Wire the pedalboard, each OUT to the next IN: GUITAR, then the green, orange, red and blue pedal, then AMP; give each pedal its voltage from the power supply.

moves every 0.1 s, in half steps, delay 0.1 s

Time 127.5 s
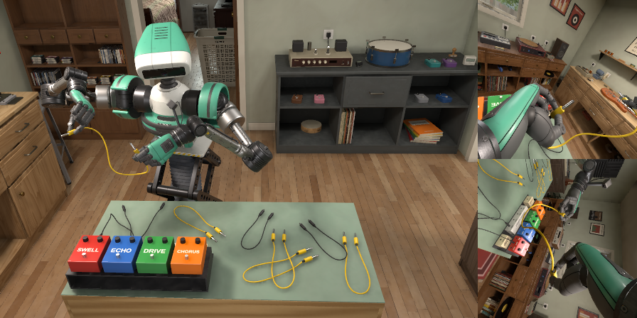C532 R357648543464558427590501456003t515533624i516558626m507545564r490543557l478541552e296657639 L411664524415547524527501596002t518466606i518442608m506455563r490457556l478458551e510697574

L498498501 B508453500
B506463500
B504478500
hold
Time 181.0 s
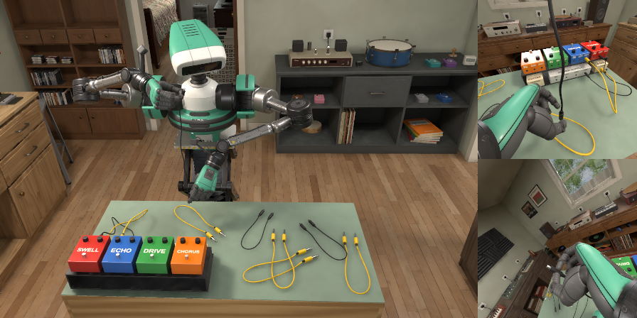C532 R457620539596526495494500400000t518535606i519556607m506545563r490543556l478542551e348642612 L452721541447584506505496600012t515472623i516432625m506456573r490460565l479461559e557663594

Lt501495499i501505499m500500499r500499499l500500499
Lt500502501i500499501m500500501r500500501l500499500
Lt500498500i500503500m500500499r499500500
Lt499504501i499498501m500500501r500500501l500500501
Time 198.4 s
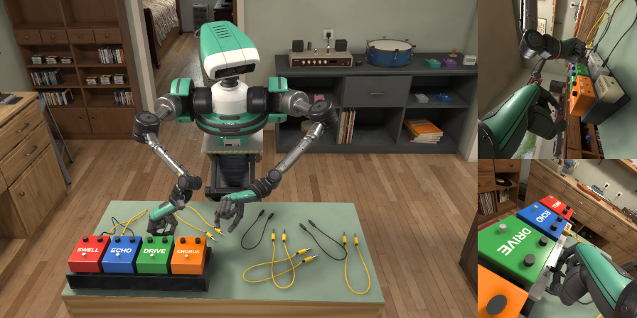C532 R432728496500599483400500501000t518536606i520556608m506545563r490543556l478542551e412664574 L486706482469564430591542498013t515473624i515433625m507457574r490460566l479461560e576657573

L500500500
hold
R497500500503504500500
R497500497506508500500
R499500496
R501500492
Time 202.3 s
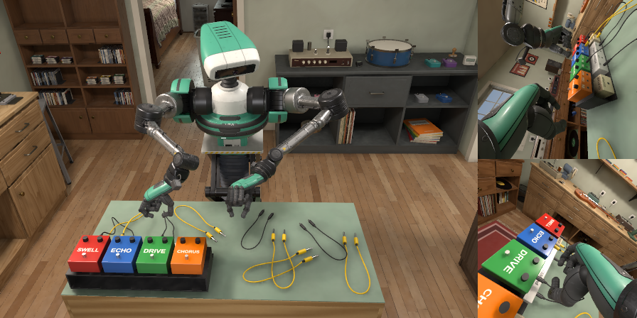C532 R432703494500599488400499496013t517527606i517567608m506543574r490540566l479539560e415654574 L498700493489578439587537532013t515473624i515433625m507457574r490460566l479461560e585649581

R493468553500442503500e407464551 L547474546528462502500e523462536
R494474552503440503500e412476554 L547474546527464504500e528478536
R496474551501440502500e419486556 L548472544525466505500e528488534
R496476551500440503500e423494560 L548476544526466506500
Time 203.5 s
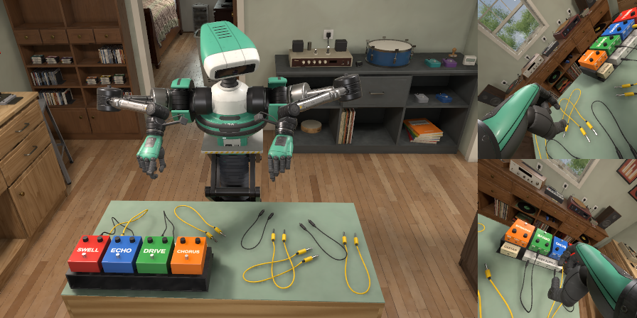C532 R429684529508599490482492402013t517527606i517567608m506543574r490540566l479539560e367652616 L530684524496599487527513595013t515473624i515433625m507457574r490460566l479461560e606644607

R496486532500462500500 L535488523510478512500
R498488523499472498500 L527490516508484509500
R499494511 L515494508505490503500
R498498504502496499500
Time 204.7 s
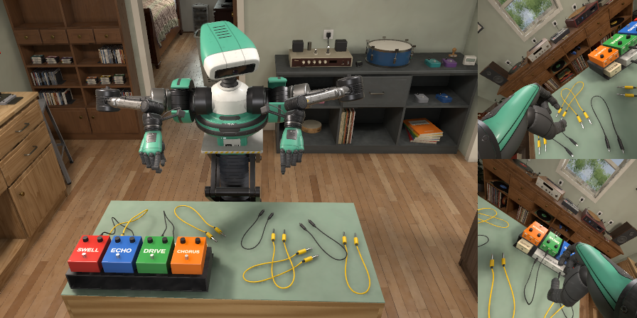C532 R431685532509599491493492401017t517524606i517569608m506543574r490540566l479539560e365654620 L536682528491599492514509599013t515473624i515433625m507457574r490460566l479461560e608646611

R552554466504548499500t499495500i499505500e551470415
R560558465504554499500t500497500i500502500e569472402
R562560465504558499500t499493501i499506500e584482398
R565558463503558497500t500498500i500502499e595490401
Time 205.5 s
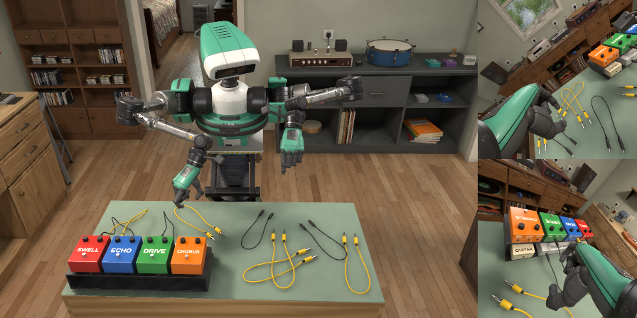C532 R456713517505600493426499433032t516514609i516579610m506543574r490540566l479539560e397650583 L536683528491599492514509599013t515473624i515433625m507457574r490460566l479461560e608646611

R538596480499522498500t499496506i499505507e567544464
R527582488499512498500i500502504
R515560493
R507544496500502500500t500499502
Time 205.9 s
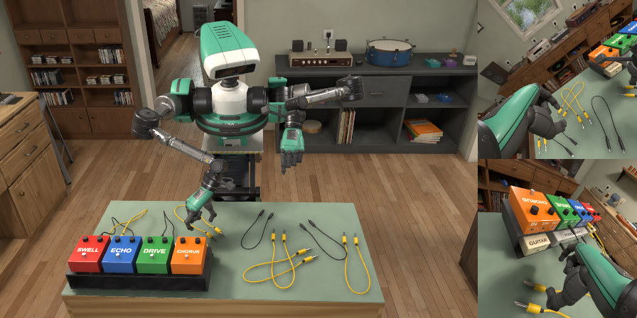C532 R464734513505600493416500446040t515509616i515585618m506543574r490540566l479539560e413662574 L536682528491599492514509599013t515473624i515433625m507457574r490460566l479461560e608646612

R504524499
hold
hold
hold
R500518503
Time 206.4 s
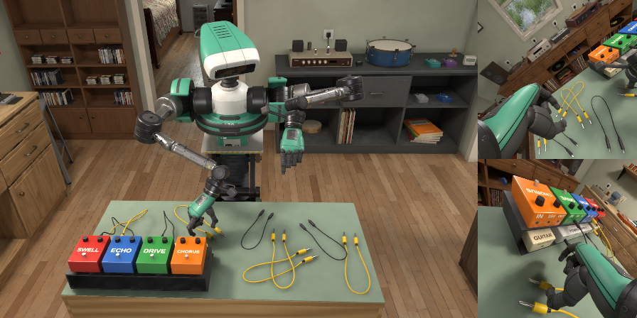C532 R464737513505600492416500446041t515509617i515585618m506543574r490540566l479539560e414664573 L536682528491599492514509599013t515473624i515433625m507457574r490460566l479461560e609646612

R501538504
R501544504500502500500
R500536500t500502496i500497496
R496526498t500504495i500497498
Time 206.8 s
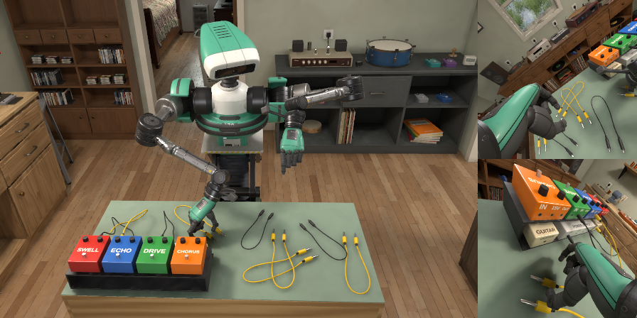C532 R464744514505600492415500447040t515509617i515585618m506543574r490540566l479539560e415668573 L536683528491599492514509599013t515473624i515433625m507457574r490460566l479461560e609646612

R490516495t500505499i500496500m500500499r500500499l500500499
R492512496t500503494i500497493m500500501r500499500l501500500
R496514498t501506493i501495492r500499500l501500500
R497514500t502510494i502491494
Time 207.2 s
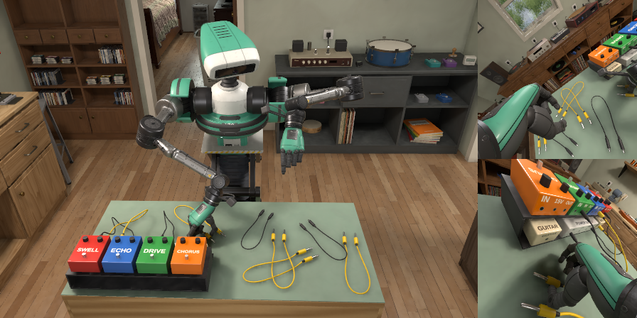C532 R463747513505600492415500447033t515513613i515580614m506543574r490540566l479539559e415669573 L536682528491599492514509599013t515473624i515433625m507457574r490460566l479461560e609646612

R499508498t502510497i502490498r500501500l499500500
R500504500t501504499i501494499
Ri500496500
Rl501500500
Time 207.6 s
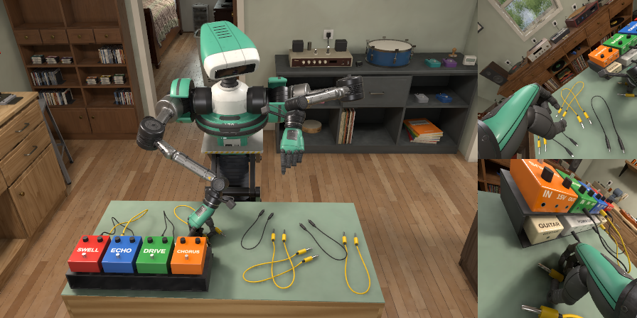C532 R463749513505600492415500447018t517523606i517569607m506543575r490540566l478539559e415670573 L536682528491599492514509599013t515473624i515433625m507457574r490460566l479461560e609646612

R500502500t499500500i500496500
Rt500503500i501495500
Rt500504500
Rt500504501i500496501
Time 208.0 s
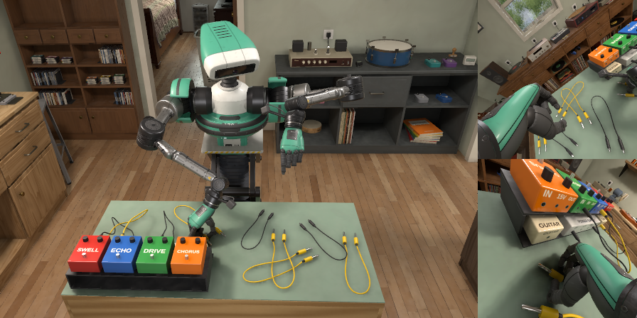C532 R463749513505600492415500447016t517523606i518565607m506543575r490541566l479539559e415670573 L536682528491599492514509599013t515473624i515433625m507457574r490460566l479461560e609646612

Rt500504501i500496501
Rt500504500i500495500
Rt501504500i501495500
Rt501504500i501495500
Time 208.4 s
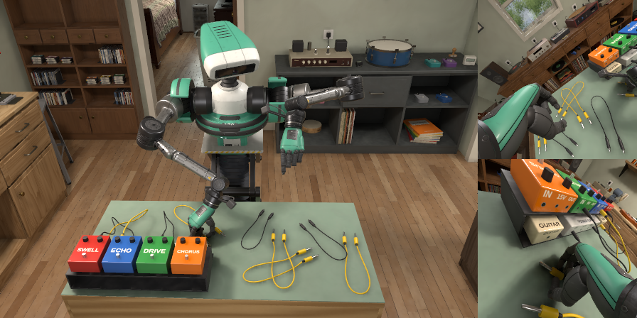C532 R463749513505600492415500447008t517529606i518559608m506543575r490541566l479539559e415670573 L536682528491599492514509599013t515473624i515433625m507457574r490460566l479461560e609646612

Rt500504500i500495500
Rt500501500i499500500
Rt500502498i500498498m500500499r500500499
R500492500t501505497i501495497m500500497r500500497l500500498e500488500
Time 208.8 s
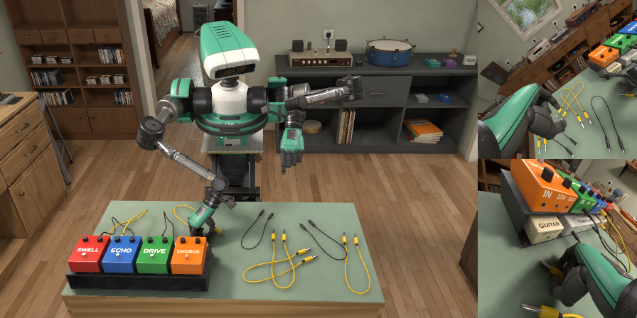C532 R463749513505600492415500447004t517531606i518557608m506543575r490541566l479539559e415670573 L536682528491599492514509599013t515473624i515433625m507457574r490460566l479461560e609646612

R498474501t501507497i501493496
R500448500496496498500t500505498i501493497m500500497r500500497l501500497
R503426500493492495500t500506498i501491497m500500497r500500497
R505406503487486490500i502491496m500500497r500500497l501501497e459448517
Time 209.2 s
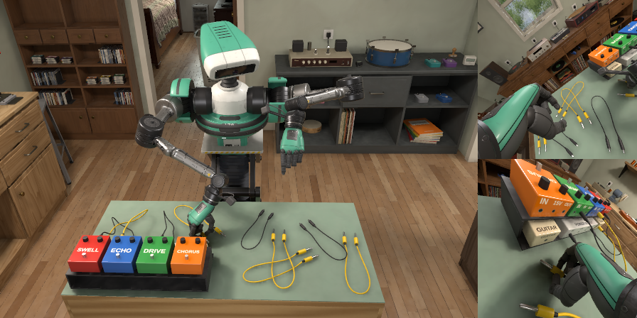C532 R463744513505599491416500446002t518533606i519557607m507543572r490540563l479539557e414667573 L536683528491599493514509599013t515473624i515433625m507457574r490460566l479461560e609646612

R507390505477480483500m500500497r500500497
R507380505472474476500
R505378506472470474500m500500497r500501497l500500498e418462549
R502378506472470474500e420466555
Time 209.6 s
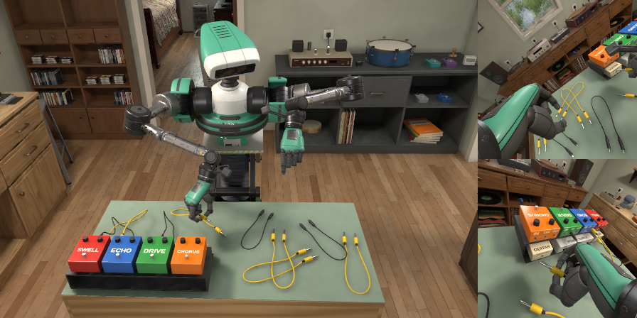C532 R465721513519596478425500434002t517533607i520557608m507543568r491540560l479540554e401657579 L536682528491599492514509599013t515473624i515433625m507457574r490460566l479461560e609646612

R504380505474470472500m500500497l500500498e429474555 Le501500502
R507382505478470471500r499501498l500501499e434488556
R508378504480472470500e447486552
R505382503483474470500m500501499r499501499l500501499
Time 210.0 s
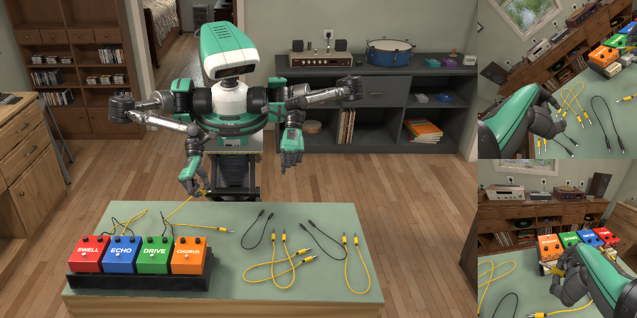C532 R467692514546582468443500418002t517533607i520557608m507543564r490542557l479541552e384650593 L536682528491599492514509599013t515473624i515433625m507457574r490460566l479461560e609646612

R506380500483474470500
R506380500484474472500
R505382503487476472500e481492527
R505380503489476472500e487488522
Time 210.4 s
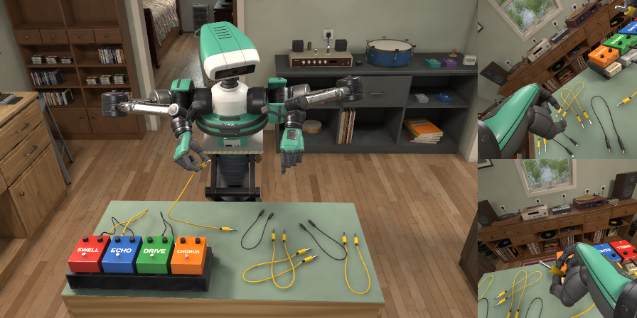C532 R469669514566569469458500409002t517533607i520557608m507544563r490542556l478541551e378650599 L536682528491599492514509599013t515473624i515433625m507457574r490460566l479461560e609647611

R506376500489478472500e495488512
R504382499492480472500e501494502
R503380497494480474500e506488498
R503384497494480474500
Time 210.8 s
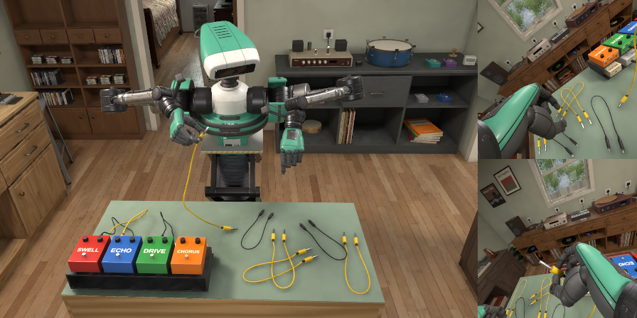C532 R471642515582552477473500404002t517533607i520557608m507544563r490542556l478541551e377648602 L536682528491599492514509599013t515473624i515433625m507457574r490460566l479461560e608646612

R503380497494480474500
R504386499496482477500
R506400500497484479500
R506420500499486483500e523484483 L492508499501500504500t500502500i500499500
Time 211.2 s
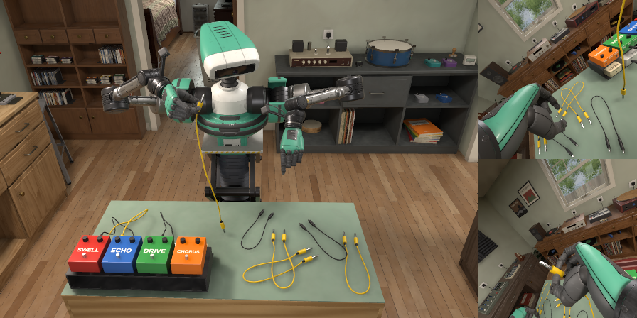C532 R472614515594533489488500401002t517533607i520557608m507544563r490542556l478541551e382645597 L536682528491599492514509599013t515473624i515433625m507457574r490460566l479461560e608646612

R507440502497490487500e518486487 L476522494503500510500
R507460505498494491500 L458540488504498515500t500504500i500497500
R504484505 L442556484505498522500
R503498503 L428568480506496526500t500505500i500495500e477498457
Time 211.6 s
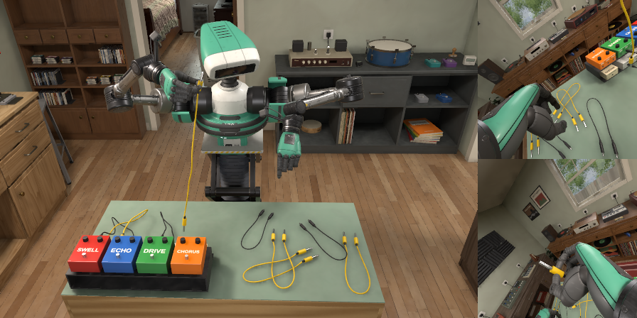C532 R474603516596526495495500400002t517533607i520557608m507544563r490542556l478541551e385643595 L531687527485599494513508599016t515475624i516432625m507457574r490460566l479461560e607646609

R503500503 L417576476509496529500e467496446
R504500505 L411580473509496532500t500505500i500495500e460504437
R504500505 L411584473507496533500
R504500505 L416580475506496532500t500505500i500496500
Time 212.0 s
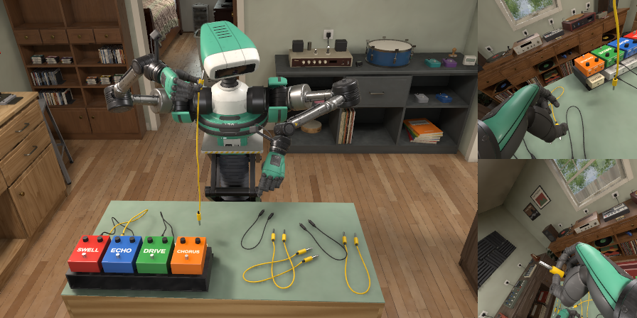C532 R475603517597525495495500400002t517533607i520557608m507544563r490542556l478541551e385643595 L511705521463593501509503600024t515481624i516425625m507457574r490460566l479461560e598647594

R504500505 L424572478505496527500
R504500505 L438560482504496523500t500503500i500497500
R504500505 L453546488503496519500
Rt502506497m500501499r500501499l500501500 L471530493500498513500
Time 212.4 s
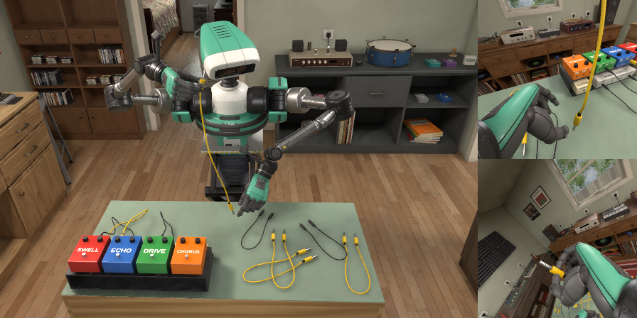C532 R475603517597525495495500400002t517533607i520557608m507544563r490542556l478541551e384643595 L495719517446584504506500600030t515485624i516422625m507457574r490460566l479461560e591655584

hold
L497500500
R501498502 L500498500
Le496494498
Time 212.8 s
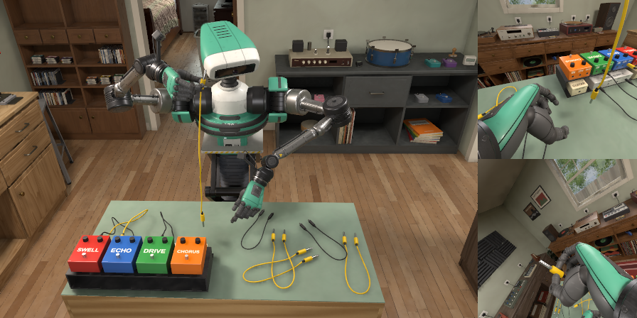C532 R476603517597525495495500400003t518533607i520557608m507545563r490543556l478542551e384643595 L492722517443582503506500600031t515485624i515421625m507457574r490460566l479461560e590657583

hold
R500500500
hold
hold
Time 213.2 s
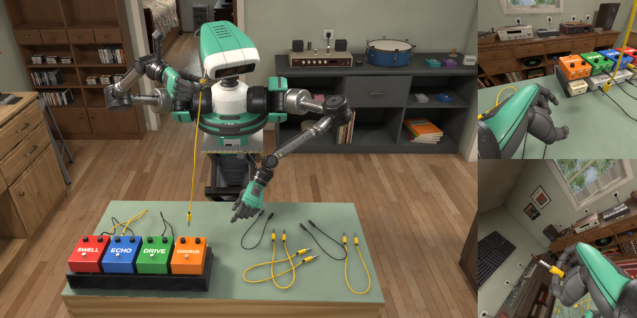C532 R476603517597525495495500400003t518533607i520557608m507545563r490543556l478542551e385643595 L492722516443582503506500600031t515485624i515421625m507457574r490460566l479461560e590656583

hold
hold
hold
hold
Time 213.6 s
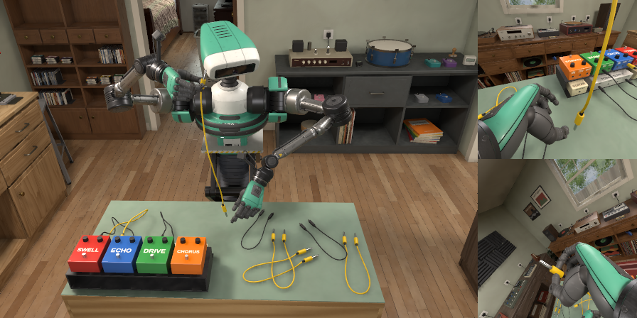C532 R476603517597525495495500400003t518533607i520557608m507545563r490543556l478542551e385643595 L492722516443582503506500600031t515485624i515421625m507457574r490460566l479461560e590656583

hold
hold
hold
hold
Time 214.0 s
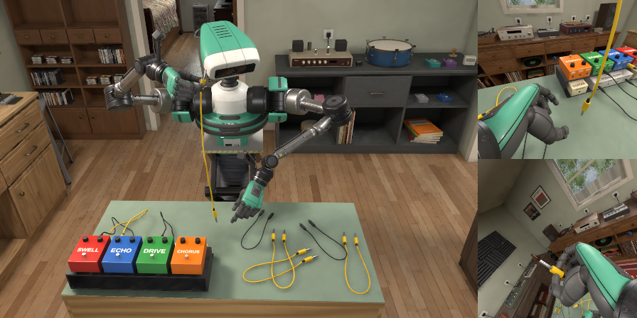C532 R476603517597525495495500400003t518533607i520557608m507545563r490543556l478542551e385643595 L492722516443582503506500600031t515485624i515421625m507457574r490460566l479461560e590656583

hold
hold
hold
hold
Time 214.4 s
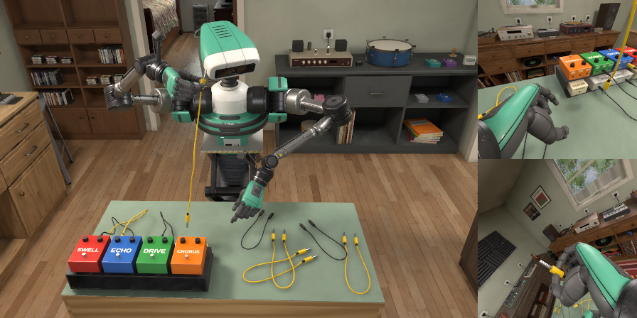C532 R476603517597525495495500400003t518533607i520557608m507545563r490543556l478542551e385643595 L492722516443582503506500600031t515485624i515421625m507457574r490460566l479461560e590656583

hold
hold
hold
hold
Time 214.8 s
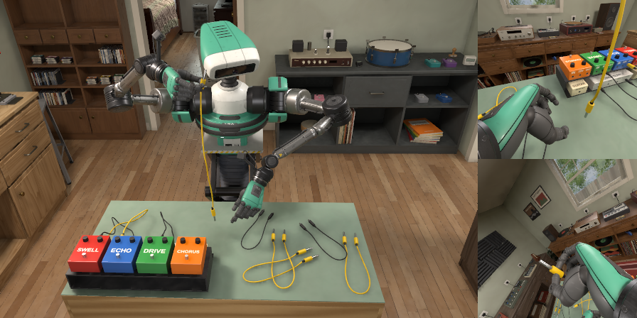C532 R476603517597525495495500400003t518533607i520557608m507545563r490543556l478542551e385643595 L492722516443582503506500600031t515485624i515421625m507457574r490460566l479461560e590656583

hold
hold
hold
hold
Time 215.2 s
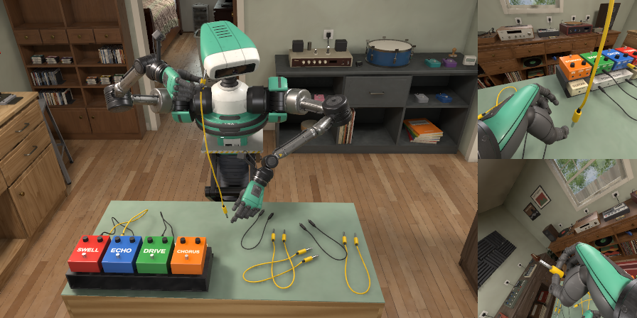C532 R476603517597525495495500400003t518533607i520557608m507545563r490543556l478542551e385643595 L492722516443582503506500600031t515485624i515421625m507457574r490460566l479461560e590656583

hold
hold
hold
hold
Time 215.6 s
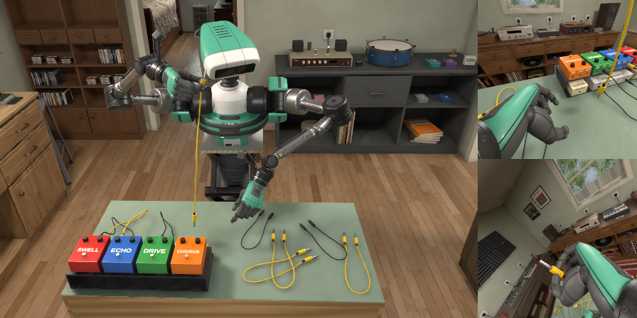C532 R476603517597525495495500400003t518533607i520557608m507545563r490543556l478542551e385643595 L492722516443582503506500600031t515485624i515421625m507457574r490460566l479461560e590656583

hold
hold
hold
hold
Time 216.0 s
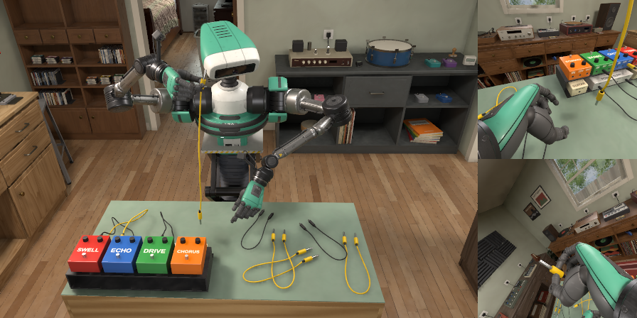C532 R476603517597525495495500400003t518533607i520557608m507545563r490543556l478542551e385643595 L492722516443582503506500600031t515485624i515421625m507457574r490460566l479461560e590656583

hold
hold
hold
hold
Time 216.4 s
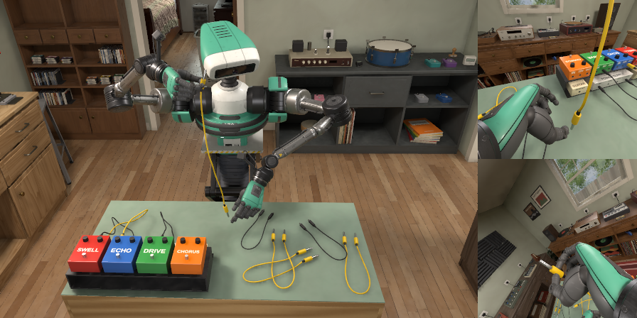C532 R476603517597525495495500400003t518533607i520557608m507545563r490543556l478542551e385643595 L492722516443582503506500600031t515485624i515421625m507457574r490460566l479461560e590656583

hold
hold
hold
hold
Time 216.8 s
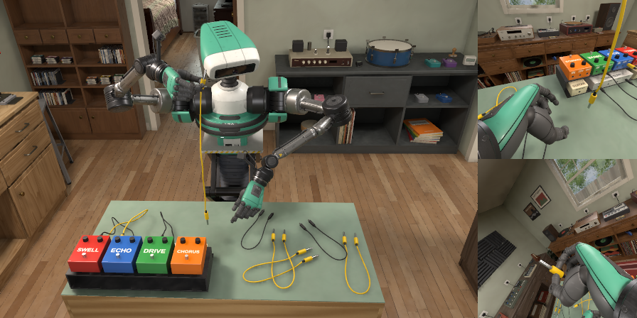C532 R476603517597525495495500400003t518533607i520557608m507545563r490543556l478542551e385643595 L492722516443582503506500600031t515485624i515421625m507457574r490460566l479461560e590656583

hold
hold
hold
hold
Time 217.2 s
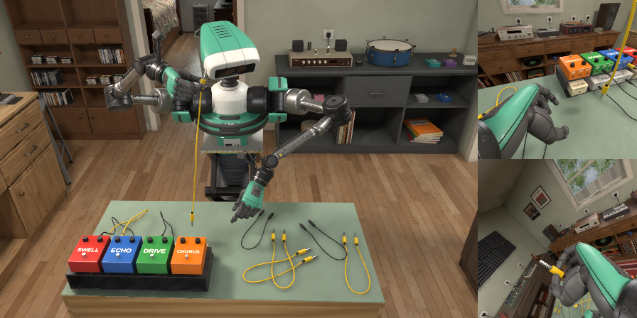C532 R476603517597525495495500400003t518533607i520557608m507545563r490543556l478542551e385643595 L492722516443582503506500600031t515485624i515421625m507457574r490460566l479461560e590656583

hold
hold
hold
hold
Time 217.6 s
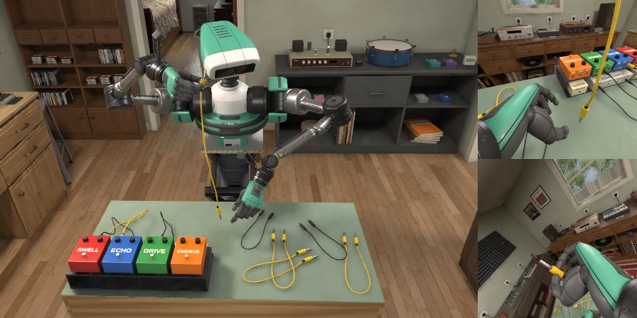C532 R476603517597525495495500400003t518533607i520557608m507545563r490543556l478542551e385643595 L492722516443582503506500600031t515485624i515421625m507457574r490460566l479461560e590656583

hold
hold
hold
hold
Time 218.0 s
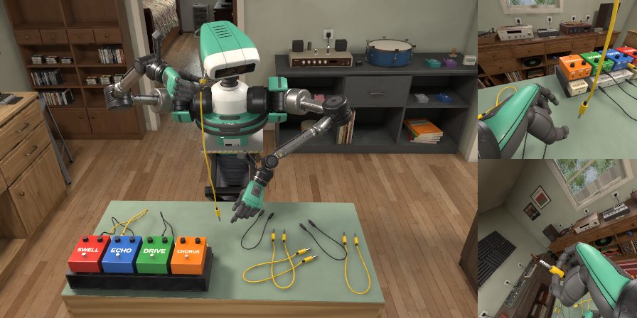C532 R476603517597525495495500400003t518533607i520557608m507545563r490543556l478542551e385643595 L492722516443582503506500600031t515485624i515421625m507457574r490460566l479461560e590656583

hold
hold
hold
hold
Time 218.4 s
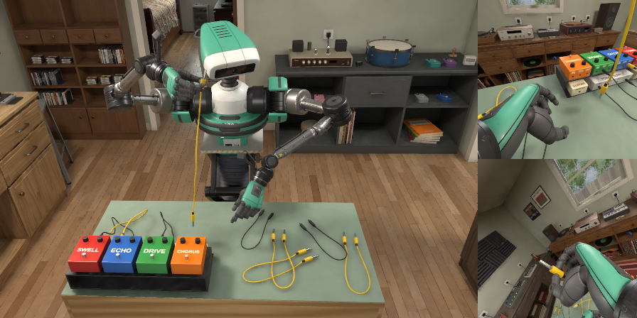C532 R476603517597525495495500400003t518533607i520557608m507545563r490543556l478542551e385643595 L492722516443582503506500600031t515485624i515421625m507457574r490460566l479461560e590656583

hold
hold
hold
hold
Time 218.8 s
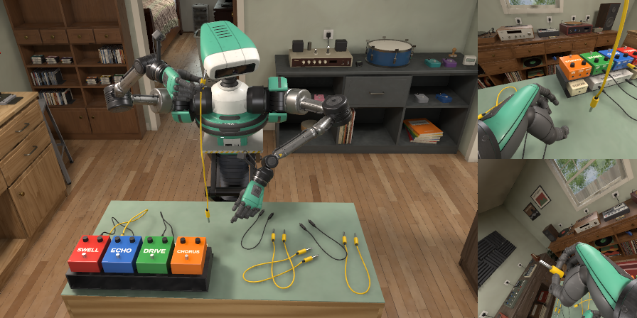C532 R476603517597525495495500400003t518533607i520557608m507545563r490543556l478542551e385643595 L492722516443582503506500600031t515485624i515421625m507457574r490460566l479461560e590656583

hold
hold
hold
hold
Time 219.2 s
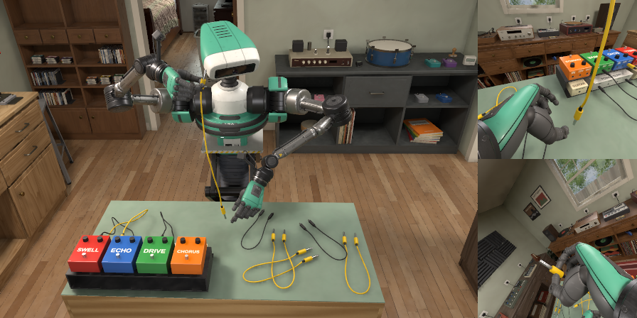C532 R476603517597525495495500400003t518533607i520557608m507545563r490543556l478542551e385643595 L492722516443582503506500600031t515485624i515421625m507457574r490460566l479461560e590656583

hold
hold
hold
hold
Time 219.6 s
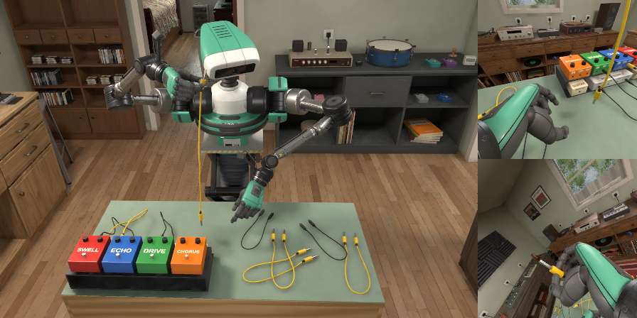C532 R476603517597525495495500400003t518533607i520557608m507545563r490543556l478542551e385643595 L492722516443582503506500600031t515485624i515421625m507457574r490460566l479461560e590656583

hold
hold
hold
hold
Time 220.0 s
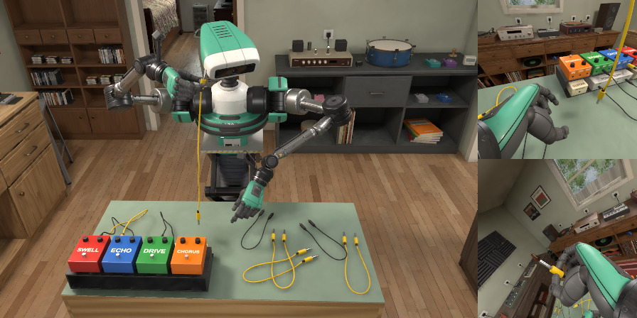C532 R476603517597525495495500400003t518533607i520557608m507545563r490543556l478542551e385643595 L492722516443582503506500600031t515485624i515421625m507457574r490460566l479461560e590656583

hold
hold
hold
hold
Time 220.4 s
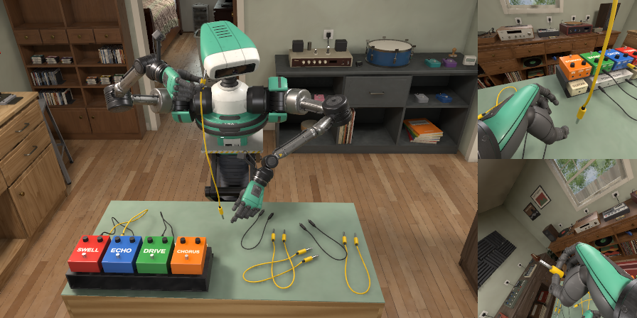C532 R476603517597525495495500400003t518533607i520557608m507545563r490543556l478542551e385643595 L492722516443582503506500600031t515485624i515421625m507457574r490460566l479461560e590656583

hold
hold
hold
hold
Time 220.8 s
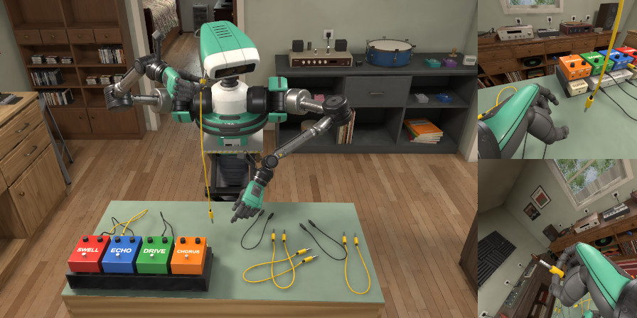C532 R476603517597525495495500400003t518533607i520557608m507545563r490543556l478542551e385643595 L492722516443582503506500600031t515485624i515421625m507457574r490460566l479461560e590656583

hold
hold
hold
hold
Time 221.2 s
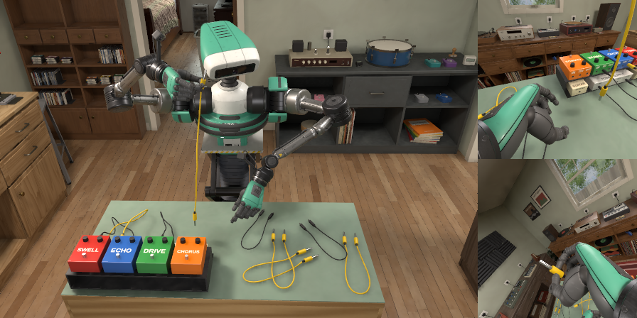C532 R476603517597525495495500400003t518533607i520557608m507545563r490543556l478542551e385643595 L492722516443582503506500600031t515485624i515421625m507457574r490460566l479461560e590656583

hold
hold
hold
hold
